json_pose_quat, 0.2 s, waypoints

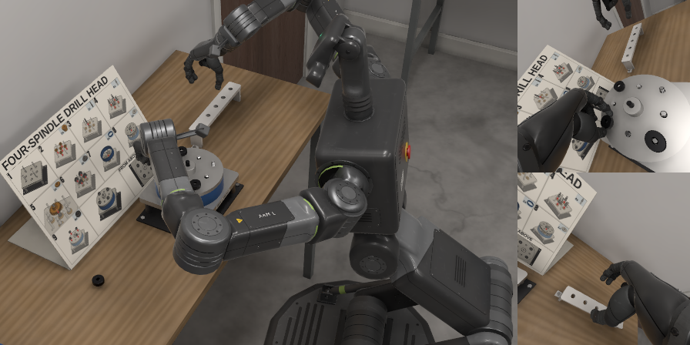R 471 -199 182, 0 1 -100, 97 -25 0, 59, tips 15 10 124, 24 84 125, 6 84 125, -10 40 66, -22 39 60. L 494 100 132, 0 0 -100, -53 85 0, 3, tips 1 -34 124, 29 -59 126, 7 -44 75, -10 -41 67, -21 -40 60. Camera -45 1357 1391, 17 -71 -68, -97 -23 0
{"right": {"position": [0.471, -0.199, 0.182], "rotation": [0.005, -0.791, -0.611, -0.005], "gripper": 0.059, "thumb": [0.015, 0.010, 0.124], "index": [0.024, 0.084, 0.125], "middle": [0.006, 0.084, 0.125], "ring": [-0.010, 0.040, 0.066], "little": [-0.022, 0.039, 0.060]}, "left": {"position": [0.494, 0.100, 0.132], "rotation": [0.002, 0.277, -0.961, 0.000], "gripper": 0.003, "thumb": [0.001, -0.034, 0.124], "index": [0.029, -0.059, 0.126], "middle": [0.007, -0.044, 0.075], "ring": [-0.010, -0.041, 0.067], "little": [-0.021, -0.040, 0.060]}}

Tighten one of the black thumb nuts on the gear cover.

{"right": {"thumb": [0.015, 0.009, 0.124], "index": [0.024, 0.083, 0.125], "middle": [0.006, 0.083, 0.125]}, "left": {"position": [0.495, 0.100, 0.131], "rotation": [0.002, 0.277, -0.961, 0.001], "gripper": 0.006, "thumb": [-0.004, -0.031, 0.124], "index": [0.033, -0.061, 0.126], "middle": [0.007, -0.044, 0.074], "ring": [-0.010, -0.041, 0.066], "little": [-0.021, -0.040, 0.059]}}
